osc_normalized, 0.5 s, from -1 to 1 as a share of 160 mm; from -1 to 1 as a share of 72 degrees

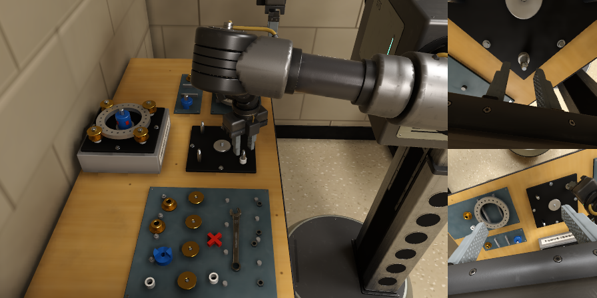R 358 -146 314, 0 0 -100, 0 100 0, 110. L 412 31 64, 0 0 -100, -82 -58 0, 36. Base. Camera 399 752 727, 7 -73 -68, -100 -10 0

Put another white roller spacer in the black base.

[0.000, 0.000, 0.000, 0.000, 0.000, 0.000, -1.00, 0.049, 0.402, 0.074, 0.000, -0.002, 0.032, 0.35, 0.000, 0.000, 0.000]
